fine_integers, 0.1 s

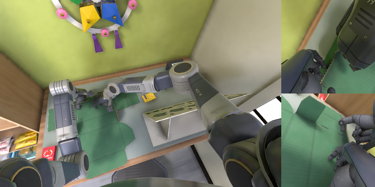R 449 182 866, 0 0 -100, 12 99 0, 48, tips 15 4 124, 15 90 125, 6 44 74, -10 40 66, -21 39 59. L 469 293 899, -26 19 -95, -95 11 29, 29, tips 16 -16 107, 16 -77 108, 6 -44 74, -10 -40 66, -21 -39 60. Base. Head -6 57. Camera 99 -7 1537, 54 -5 -84, -10 -99 0
44914,18202,86559,1879,31320,11,4816,1507,360,12450,1514,8986,12513,606,4367,7427,-966,4032,6630,-2120,3896,5934,46946,29289,89888,19921,-22819,-4970,2946,1571,-1589,10698,1587,-7715,10829,629,-4353,7438,-969,-4038,6605,-2114,-3912,5952,0,0,0,-1003,9989

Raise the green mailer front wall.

44532,17470,84668,1767,31360,-123,4540,1803,146,12436,1611,8064,12547,604,4392,7356,-968,4033,6631,-2096,3898,5949,48898,29667,90829,20008,-22035,-5450,3029,1567,-1583,10671,1483,-7940,11032,627,-4397,7426,-973,-4027,6636,-2099,-3912,5989,15,10,1,-999,9987
